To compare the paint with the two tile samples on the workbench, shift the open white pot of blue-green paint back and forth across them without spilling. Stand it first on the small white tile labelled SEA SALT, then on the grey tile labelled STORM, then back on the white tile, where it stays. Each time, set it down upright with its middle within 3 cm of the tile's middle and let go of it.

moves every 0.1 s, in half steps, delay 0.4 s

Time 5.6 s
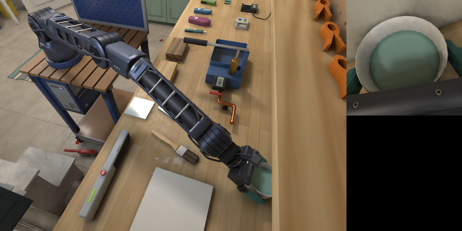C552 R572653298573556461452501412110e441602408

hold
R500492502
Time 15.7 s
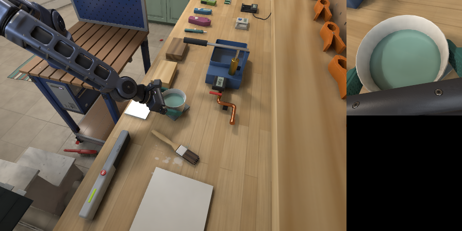C552 R503651383580556520524501403110e361539390

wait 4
R500498500500500500474
hold
hold
R500500500
hold
hold
R500494500
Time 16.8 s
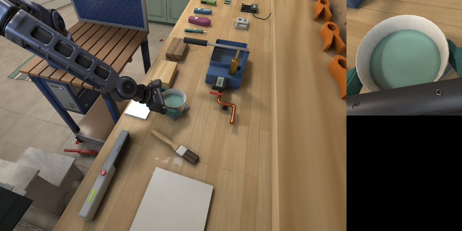C552 R503651383580556520524501403110e361539391

R500482502
R500460502
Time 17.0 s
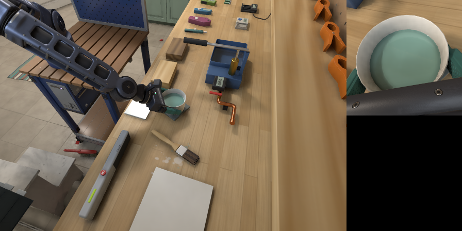C552 R503651383580556520523501403097e361539391

R500434502
R498424500e496442549
R498430500
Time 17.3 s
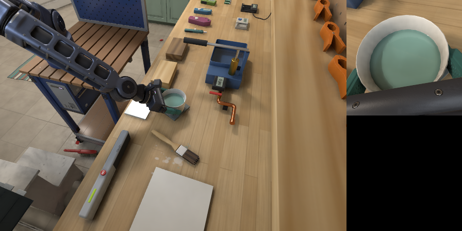C552 R503651383580556520523501403097e361539391

R498450498
hold
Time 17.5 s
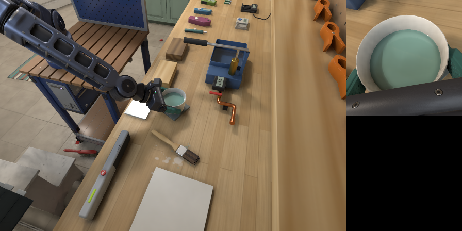C552 R503649384580556520524501403097e361537392

hold
R500494500
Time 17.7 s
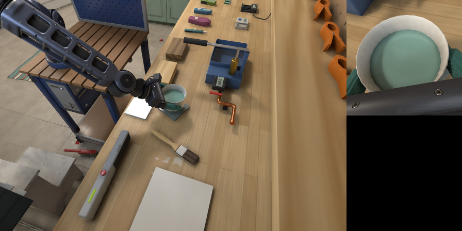C552 R503643384580556520524501403097e361532396

hold
hold
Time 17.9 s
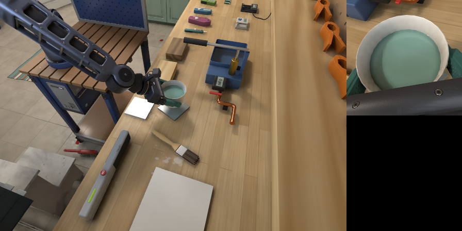C552 R503638384580556520524500403097e361529399

hold
R488498499
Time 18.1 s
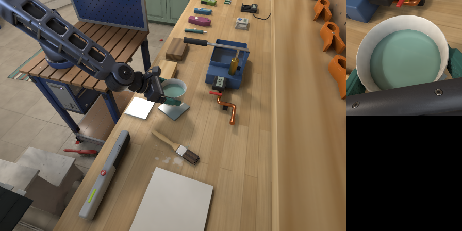C552 R503637384580556520524501403097e361528400

R474498499
R444498501
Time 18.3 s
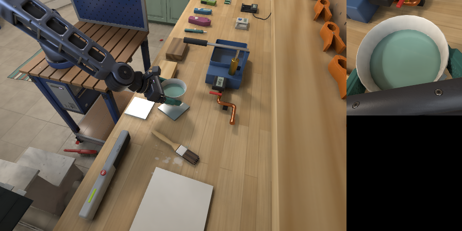C552 R503637384580556520524501403097e361528400

R416498502
R388496504
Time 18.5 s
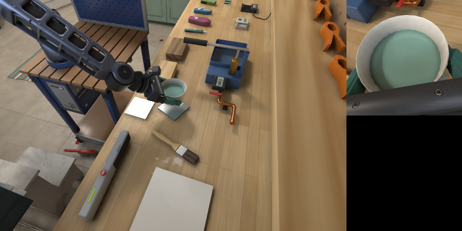C552 R503637384580556520524501403097e361528400

R371496504
R371498504
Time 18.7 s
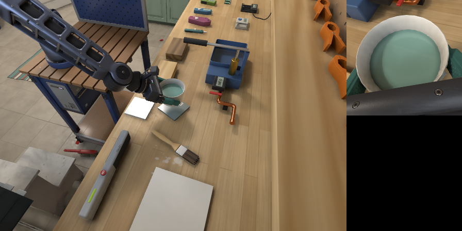C552 R501637384580556520523501403097e360527400

R381502502
R404516504
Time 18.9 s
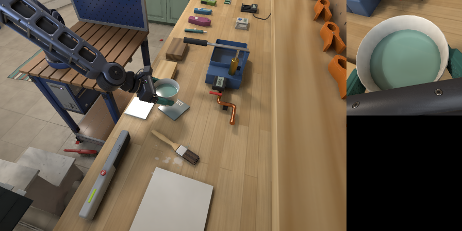C552 R494637384580556520523500403097e355526401

R426534503
R454554502
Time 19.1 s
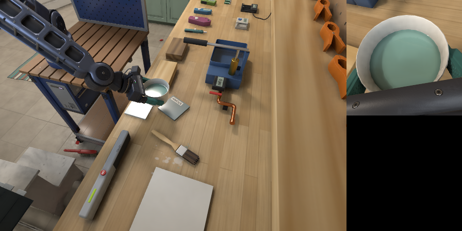C552 R484637384580556519523500403097e347524402

R472570499
R486566498
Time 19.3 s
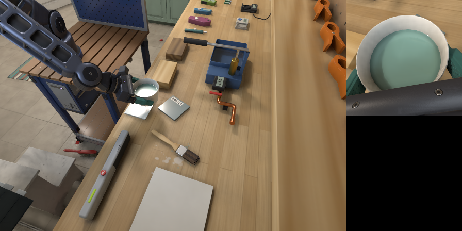C552 R474637384580556519523500403097e340522404

R494554501
R498532500
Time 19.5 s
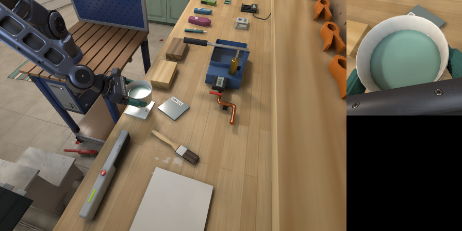C552 R469640384580556520523500403097e335522404

R500520500500500500514
hold
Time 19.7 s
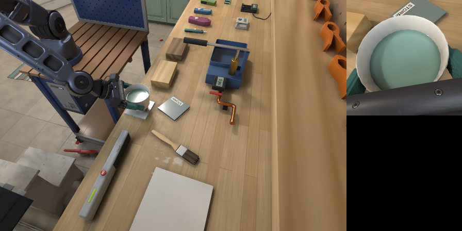C552 R467645384580556520524500403097e333525401

hold
hold
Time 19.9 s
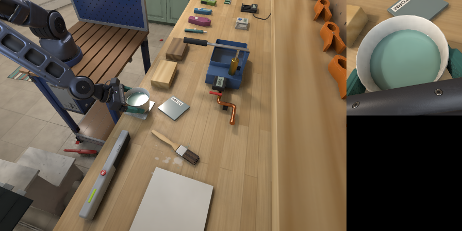C552 R466650384580556520524501403097e332530397

hold
hold
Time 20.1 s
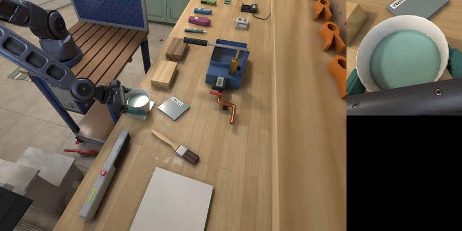C552 R466651384580556520524501403097e331531395

hold
hold
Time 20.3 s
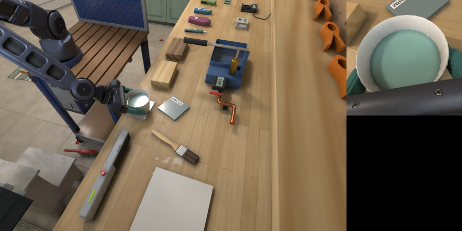C552 R466651384580556520524501403107e331531395

R492494499
R481488496
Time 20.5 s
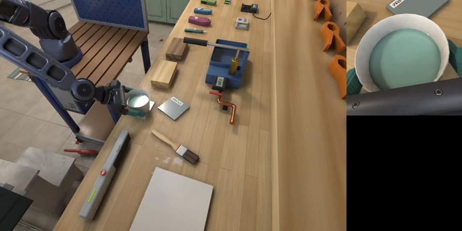C552 R466651384580556520524501403110e331532395

R467474492
R454464487
R446450484
R444440487
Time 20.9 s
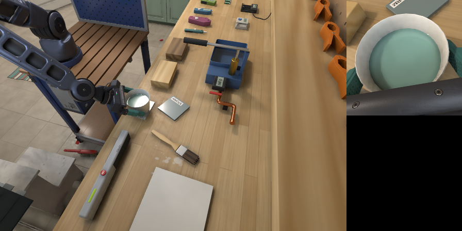C552 R466651384580556520524501403110e331532395

R444422485
R446408484
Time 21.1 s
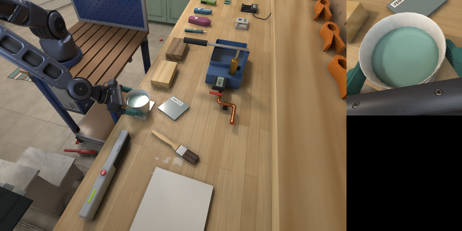C552 R463649384580556520524501403110e330530396

R450402488
R457406491
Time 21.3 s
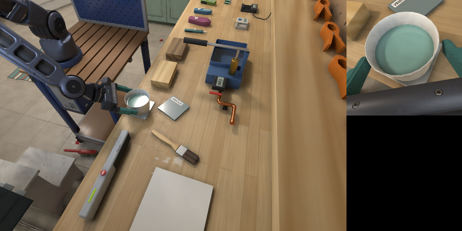C552 R459645382580556520523500403110e328526400

R467426494e493450571
R477446497e494468549
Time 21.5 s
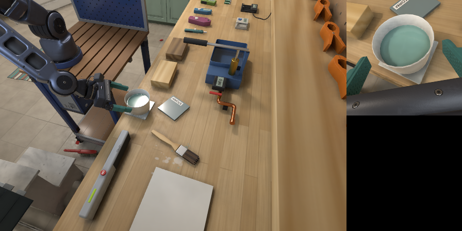C552 R454639381580556520523500403110e327521406

R488470497
hold
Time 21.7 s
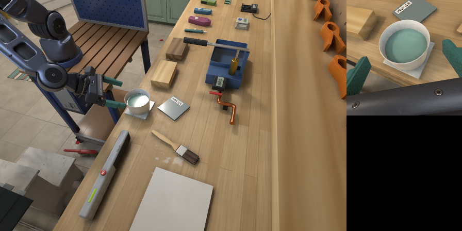C552 R450631380580556520523500403110e326514414

hold
R500498500
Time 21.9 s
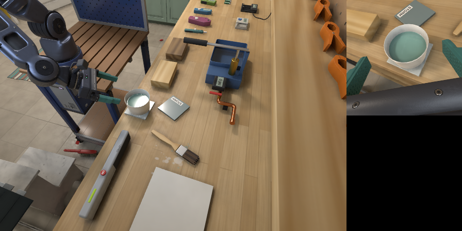C552 R448625380580556520523500403110e325509421

hold
hold
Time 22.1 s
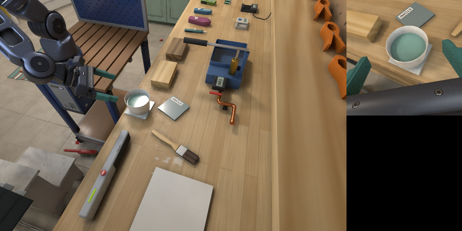C552 R447623379580556520523500403110e325507424

hold
hold
